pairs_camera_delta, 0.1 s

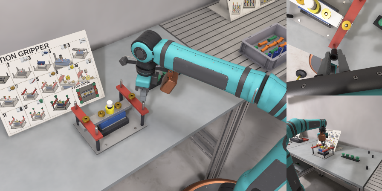R 2 -1 1194, -5 70 72, 19 -70 69, 18. Base. Camera 1031, 4 -70 -72

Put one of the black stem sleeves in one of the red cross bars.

position x=+0 y=+6 z=+5 grip=-5
